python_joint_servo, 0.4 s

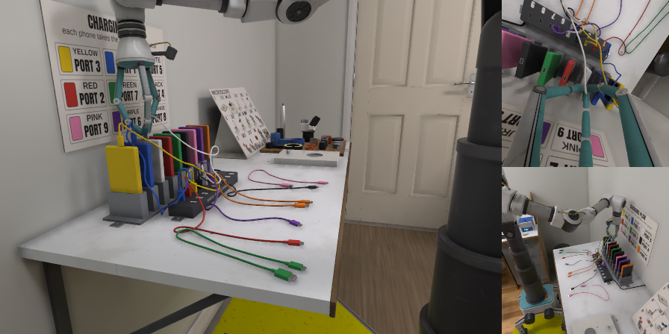R joints 61 12 -59 59 59 -94 -47, 683 -83 183, -7 7 -99, 9 99 6, 0, tips 0 -10 197, 4 3 199, -2 3 199. Torso joints 520. Base. Camera 214 562 286, 30 -92 -25, -95 -30 -2
arm.servo_j([1.059, 0.207, -1.033, 1.029, 1.030, -1.641, -0.814])
arm.gripper.move(0.000)
arm.move_thumb(0.000, -0.010, 0.197)
arm.move_index(0.004, 0.003, 0.199)
arm.move_middle(-0.002, 0.003, 0.199)
torso.move(0.520)
base.move(0.000, 0.000, 0.000)

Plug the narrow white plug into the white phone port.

arm.servo_j([1.086, 0.166, -1.046, 0.921, 1.051, -1.644, -0.874])
arm.gripper.move(0.054)
arm.move_thumb(0.000, 0.018, 0.184)
arm.move_index(-0.035, -0.020, 0.173)
arm.move_middle(0.037, -0.021, 0.173)
